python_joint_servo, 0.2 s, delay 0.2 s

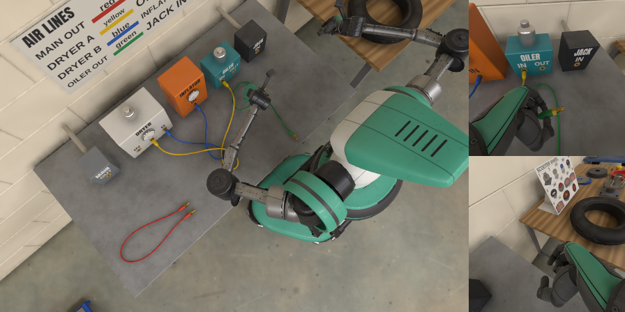R joints 14 95 -23 119 55 -56 133, 486 -413 158, 50 39 -77, 25 -92 -30, 13, tips 18 27 106, 17 67 107, 7 44 74, -10 40 66, -22 39 59. L joints 66 32 -77 106 50 -68 97, 461 -51 99, -20 -53 -82, -94 -15 32, 1, tips 17 -35 105, 18 -58 108, 6 -45 63, -10 -42 56, -22 -41 51. Torso joints 314. Base. Camera 124 448 1347, 17 -17 -97, -69 -72 1
right.servo_j([0.246, 1.664, -0.398, 2.070, 0.952, -0.985, 2.321])
right.gripper.move(0.013)
right.move_thumb(0.018, 0.027, 0.106)
right.move_index(0.017, 0.067, 0.107)
right.move_middle(0.007, 0.044, 0.074)
right.move_ring(-0.010, 0.040, 0.066)
right.move_little(-0.022, 0.039, 0.059)
left.servo_j([1.157, 0.554, -1.342, 1.855, 0.877, -1.181, 1.696])
left.gripper.move(0.001)
left.move_thumb(0.017, -0.035, 0.105)
left.move_index(0.018, -0.058, 0.108)
left.move_middle(0.006, -0.045, 0.063)
left.move_ring(-0.010, -0.042, 0.056)
left.move_little(-0.022, -0.041, 0.051)
torso.move(0.314)
base.move(0.000, 0.000, 0.000)

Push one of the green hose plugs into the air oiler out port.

right.move_index(0.017, 0.067, 0.108)
right.move_middle(0.007, 0.044, 0.075)
right.move_little(-0.021, 0.040, 0.058)
left.servo_j([1.142, 0.395, -1.321, 1.738, 0.704, -1.421, 2.219])
left.gripper.move(0.000)
left.move_thumb(0.020, -0.056, 0.092)
left.move_index(0.023, -0.036, 0.092)
left.move_middle(0.006, -0.044, 0.063)
left.move_ring(-0.011, -0.043, 0.056)
left.move_little(-0.021, -0.041, 0.051)
